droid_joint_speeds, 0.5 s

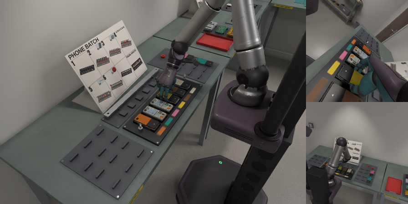R joints 24 30 17 122 44 44 -135, 387 58 22, 2 0 -100, 0 100 0, 40, tips 15 18 124, 24 74 125, 6 74 125, -10 43 56, -22 42 51. Torso joints 680. Camera 5 819 737, 39 -64 -67, -85 -52 0

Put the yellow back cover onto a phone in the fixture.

[0.02, 0.01, 0.01, 0.01, 0.02, -0.01, -0.04, 0.73, 0.000, 0.000, 0.000, 0.000, 0.000, 0.000, 0.000, 0.000, 0.000, 0.000, 0.000, 0.000, 0.000, 0.000, 0.000, 0.000]
